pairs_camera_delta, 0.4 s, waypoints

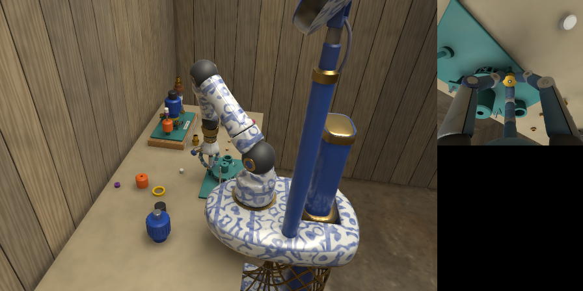R -44 97 1552, -4 82 58, -13 -57 81, 19, tips 0 -18 146, 14 10 146, -16 9 145. Base. Camera 1042, 3 -82 -57

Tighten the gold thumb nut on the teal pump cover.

position x=+2 y=+0 z=+0 rotation rx=-1.9 ry=+44.7 rz=+31.2 grip=-15 thumb thumb_x=+0 thumb_y=+13 thumb_z=-6 index index_x=-20 index_y=-10 index_z=-12 middle middle_x=+17 middle_y=-10 middle_z=-10 | base forward=+0 left=+0 turn_left=+0.0
